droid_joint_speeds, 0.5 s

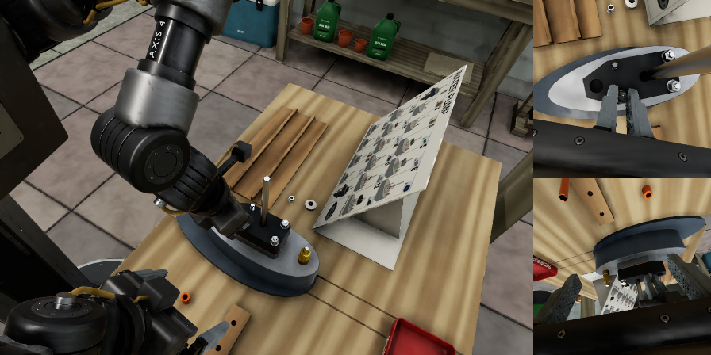R joints 96 27 -93 122 -53 -9 111, 468 -9 992, 17 56 -81, -96 29 0, 110. L joints 117 1 -127 119 -72 2 76, 473 173 945, 24 37 -90, 83 -55 0, 12. Torso joints 716. Base. Camera 602 -128 1468, -18 61 -77, 94 34 5

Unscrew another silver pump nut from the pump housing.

[0.00, 0.00, 0.00, 0.00, 0.00, 0.00, 0.00, 0.00, -0.03, -0.05, -0.02, -0.27, -0.03, 0.37, 0.42, 1.00, -0.001, 0.000, 0.000, 0.000]
